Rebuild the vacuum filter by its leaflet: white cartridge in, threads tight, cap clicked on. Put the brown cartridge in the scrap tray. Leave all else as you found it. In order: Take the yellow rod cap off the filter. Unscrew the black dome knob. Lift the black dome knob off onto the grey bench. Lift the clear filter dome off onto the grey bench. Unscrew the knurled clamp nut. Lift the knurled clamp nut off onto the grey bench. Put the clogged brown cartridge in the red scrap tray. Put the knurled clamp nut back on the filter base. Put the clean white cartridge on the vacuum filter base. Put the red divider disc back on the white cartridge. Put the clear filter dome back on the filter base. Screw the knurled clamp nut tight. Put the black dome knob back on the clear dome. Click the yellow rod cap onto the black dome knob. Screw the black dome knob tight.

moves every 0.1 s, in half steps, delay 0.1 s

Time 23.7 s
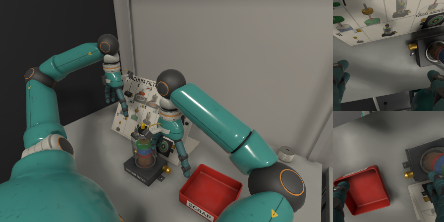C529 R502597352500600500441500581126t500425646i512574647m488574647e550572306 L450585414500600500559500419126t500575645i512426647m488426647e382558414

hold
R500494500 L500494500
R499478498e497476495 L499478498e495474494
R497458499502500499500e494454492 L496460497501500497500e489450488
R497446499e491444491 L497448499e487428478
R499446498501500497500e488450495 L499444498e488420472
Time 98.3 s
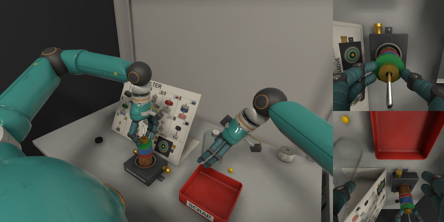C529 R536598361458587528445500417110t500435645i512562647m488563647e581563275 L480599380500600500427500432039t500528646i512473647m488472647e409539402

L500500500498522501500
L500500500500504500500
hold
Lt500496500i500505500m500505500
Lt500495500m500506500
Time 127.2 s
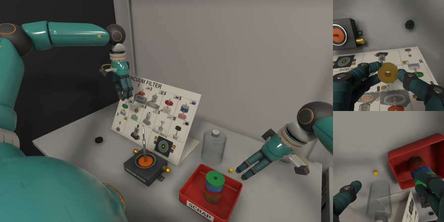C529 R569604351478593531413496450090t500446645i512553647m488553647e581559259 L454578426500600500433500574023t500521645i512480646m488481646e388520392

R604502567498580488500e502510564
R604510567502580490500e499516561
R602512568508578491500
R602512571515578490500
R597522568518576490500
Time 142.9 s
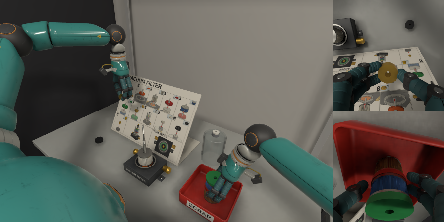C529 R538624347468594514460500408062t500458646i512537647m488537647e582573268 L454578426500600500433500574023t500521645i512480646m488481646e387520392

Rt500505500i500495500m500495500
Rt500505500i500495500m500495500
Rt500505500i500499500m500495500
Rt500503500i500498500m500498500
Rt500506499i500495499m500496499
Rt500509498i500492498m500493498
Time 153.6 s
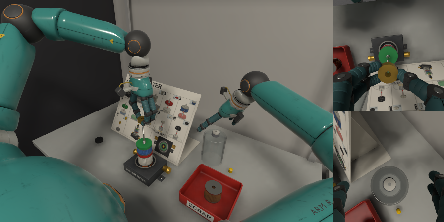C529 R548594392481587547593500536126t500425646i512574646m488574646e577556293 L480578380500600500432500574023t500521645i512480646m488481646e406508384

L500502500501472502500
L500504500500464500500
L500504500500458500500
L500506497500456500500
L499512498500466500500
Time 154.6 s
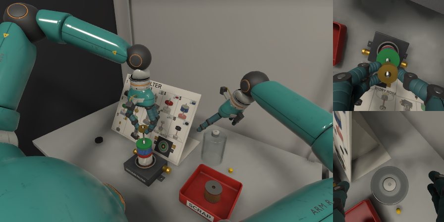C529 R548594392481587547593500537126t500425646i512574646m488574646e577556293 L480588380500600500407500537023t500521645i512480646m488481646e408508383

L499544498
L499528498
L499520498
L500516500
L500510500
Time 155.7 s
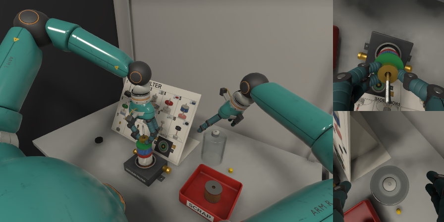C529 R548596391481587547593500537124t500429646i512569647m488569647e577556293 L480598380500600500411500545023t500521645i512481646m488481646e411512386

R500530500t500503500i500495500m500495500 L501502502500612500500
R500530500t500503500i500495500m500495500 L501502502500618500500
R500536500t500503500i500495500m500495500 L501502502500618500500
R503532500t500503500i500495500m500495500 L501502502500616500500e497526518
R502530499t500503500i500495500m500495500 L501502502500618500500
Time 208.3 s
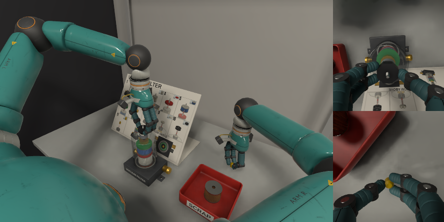C529 R563626373500600500488500599005t500487645i512509647m488508647e575563300 L480587380500600500433500574028t500523645i512477647m488478647e407516390

L501500502499606498500t500479492i500518494m500518494e500522516
L501500502499610498500t500480492
L501500502500612500500
L501498502500612500500
L501498502499610498500e502520512
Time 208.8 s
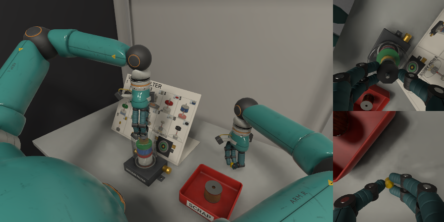C529 R563626373500600500488500599005t500487645i512509647m488508647e575563300 L480587380500600500527500596027t500522645i512477647m488478647e407522394

L501500502499610498500
L501498502500612497500
L501498502500612497500
L501498502500612500500e503520510
L501498502500610500500
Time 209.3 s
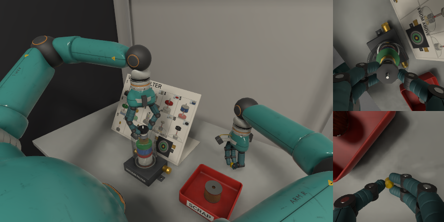C529 R563626373500600500488500599005t500487645i512509647m488508647e575563300 L480587380500600500597500525027t500522645i512478647m488478647e407529398

L501498502499610498500
L501498502500612497500e504518507
L501498502500612497500
L501498502499610498500
L503498503500610500500e504518507
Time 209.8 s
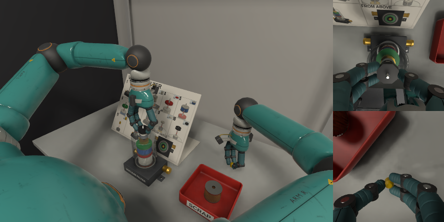C529 R563626373500600500488500599005t500487645i512509647m488508647e574563300 L480587380500600500571500430027t500522645i512478647m488478647e408535401

L503498503500612497500
L501498502500612497500
L501498502499612498500
L503498500500610500500e508514504
L503498500500612500500
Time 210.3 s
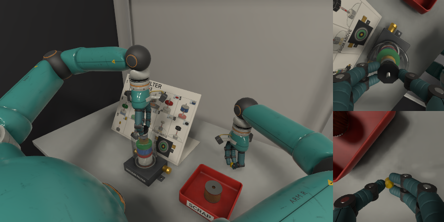C529 R563626373500600500488500599005t500487645i512509647m488508647e575563300 L479588380500600500475500403027t500523645i512478647m488479647e410541403

L501498502499612498500
L501498502499612498500e504518505
L501498502500610500500
L501498502500604500500
L501498502500564500500
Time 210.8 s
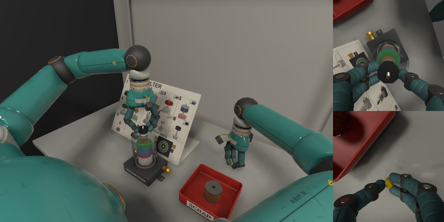C529 R563626373500600500488500599005t500487645i512509647m488508647e575563300 L479588380500600500404500472027t500523645i512478647m488479647e411546404

L501498502500524500500
hold
Ri500495498m500496499
R498498501 L501498502500498500500t500484494i500513496m500513496
R492488499500496500500 L501498502500496500500t500494498i500504499m500504499
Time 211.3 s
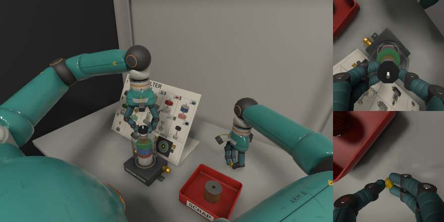C529 R563626373500600500488500599005t500487645i512509647m488508647e575563300 L479588380500600500400500491027t500523645i512478647m488479647e412548404

R482474494500490500500t500504499i500496498 L501498502500492500500t500501500i500499500m500499500
R468448490500480500500t500503499i500497498m500497499 L500498500500482500500t500502500i500498500m500498500
R451424486500472500500 L500498500500468500500t500503500i500497500m500497500
R439406484500466500500i500497499e494454500 L500498500500436500500t500503500i500496500m500496500e496482495
R431398480500460500500t500504499e491452502 L500500497500404500500t500505500i500494500m500493500
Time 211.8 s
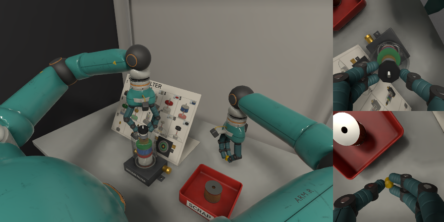C529 R554612371500600500471500596005t500486645i512509646m488508647e575559299 L480587380500600500404500472033t500527645i512476647m488477647e411547404

R431396480498460501500e487452509 L500500497500390500500
R432398482497460500500t500505498i500496498e482452516 L502500499500388500500i500497500
R436404483499462498500m500496498 L502500499501388502500t500501500
R445416484500468500500 L500500500501388502500t500499500
R460438487498478501500 L502500499500388500500t500499500e496476493
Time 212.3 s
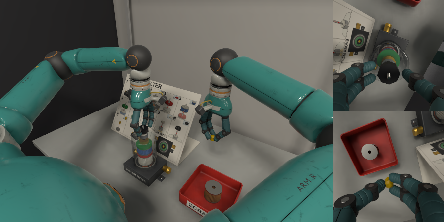C529 R536585366501600501439500579005t500487645i512509646m488508647e571546302 L480587380499600500474500403043t500531645i512471647m488471647e410541403

R475462492498486501500t500503499i500497499m500498499e488472505 L502500499500388500500
R489484496 L501500502500388500500
L501498502500388500500
Rm500497499 L500502500500388500500
L501500502501388502500
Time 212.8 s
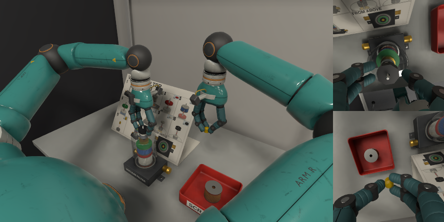C529 R531578364500600500432500573005t500487645i512509646m488509647e568540303 L480587380500600500571500429043t500530645i512471647m488471647e409536401

L500500500501388502500e497476490
L500500500500388500500
L498500501500388500500
L500500503501388502500e495474488
L500500500501388502500
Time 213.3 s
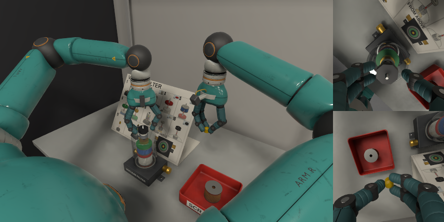C529 R531578364500600500432500573005t500487645i512509646m488509647e568540303 L480587380500600500599500516043t500530645i512471647m488471647e408530399

L502498499500388500500
L498502501500388500500
L498500501500388500500e497472484
L498500501501388502500
R500500500 L500498500501388502500
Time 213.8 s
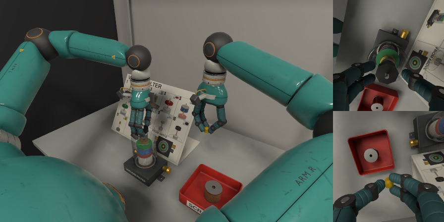C529 R531578364500600500432500573005t500487645i512509646m488509647e568540303 L480587380500600500525500597043t500530645i512471647m488471647e407523395

L499500498500388500500
L497500500500388500500
L497500500500388500500e500472479
L500500500501396502500
L500500497501436502500
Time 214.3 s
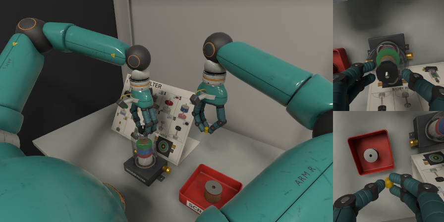C529 R531578364500600500432500573005t500486645i512509646m488509647e568540303 L479587380500600500428500570043t500530645i512471647m488471647e407517391

L502500499500478500500
hold
L498500501
hold
hold
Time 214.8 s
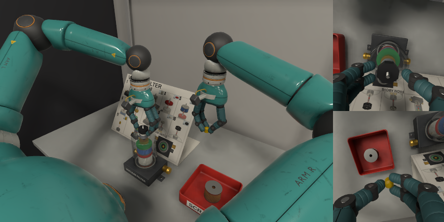C529 R531578364500600500432500573005t500486645i512509646m488509647e568540303 L480587380500600500417500555043t500530645i512471647m488471647e407515389

Lt500495500i500506500m500505500
Rt500504498i500498499
L500500500500502500500t500495500m500505500
Lt500495500i500506500m500505500
L500500500500502500500t500495500i500501500m500505500
L500500500500506500500t500499500m500505500
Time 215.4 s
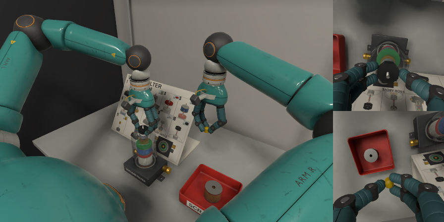C529 R531578364500600500432500573005t500487645i512509646m488509647e568540303 L480587380500600500417500556032t500525646i512476647m488476647e407515389

L500500500500512500500t500499500i500502499m500501500
L500500500500524500500t500491497i500509497m500506498
L500500500500560500500t500484494i500514496m500511496
L501500502499594498500t500483494i500514496m500512496
L501500502499610498500e499522517
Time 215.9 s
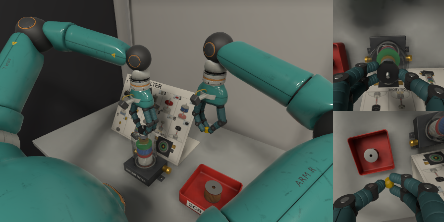C529 R531578364500600500432500573005t500487645i512509646m488509647e568540303 L480587380500600500433500575028t500523645i512477647m488478647e407517390

L501500502500612500500i500514496
L501500502500612500500t500484494i500515496m500513496
L501498502499612498500t500483493i500516495m500514495
L501498502499612498500t500481493i500517495m500515495e500522513
L501498502500614500500t500480492i500519494m500517494
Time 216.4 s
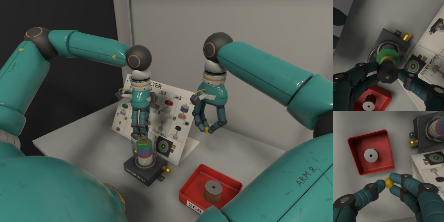C529 R531578364500600500432500573005t500487645i512509646m488509647e568540303 L480587380500600500530500595027t500522645i512477647m488479647e407524395

L501498502502612499500
L501498502500612497500
L501498502499612498500e502518509
L501498502500612500500
L501498502502612499500
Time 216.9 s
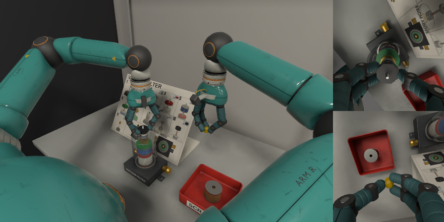C529 R531578364500600500432500573005t500487645i512509646m488509647e568540303 L480588380500600499598500520027t500522645i512477647m488479647e408530398

L501498502500612497500
L501498502499614498500e504518507
L503498503499614498500
L503498503499612498500
L503498503499612498500
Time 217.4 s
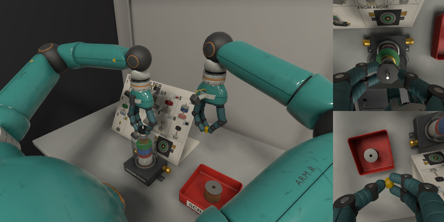C529 R531578364500600500432500573005t500487645i512509646m488509647e568540303 L480588379499600500566500425027t500522645i512477647m488479647e409536401

L503498503500612497500e504514505
L501498502500612497500
L501498502499614498500
L503498500500614500500
L503498500500614500500e508516504
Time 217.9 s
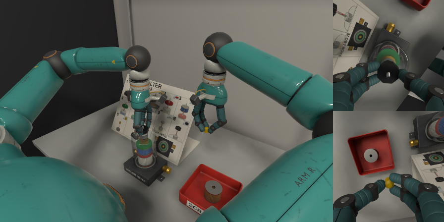C529 R531578364500600500432500573005t500487645i512509646m488509647e568540303 L479588380500600500467500406027t500523645i512478647m488480646e410542403

L501498502499612498500
L501498502499612498500
L501498502500606500500
L501498502500566500500
L501498502500524500500
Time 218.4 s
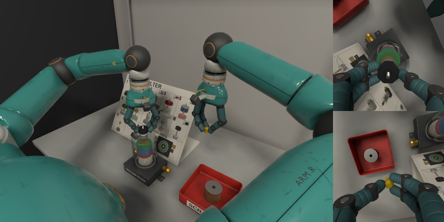C529 R531578364500600500432500573005t500487645i512509646m488509647e568540303 L479588380500600500402500480027t500523645i512478647m488480646e411548404

hold
hold
L501498502500496500500t500483494i500513496m500511496e499492498
L500498500500494500500t500494498i500504499m500504499e496490498
L500498500500484500500t500501500i500499500m500499500
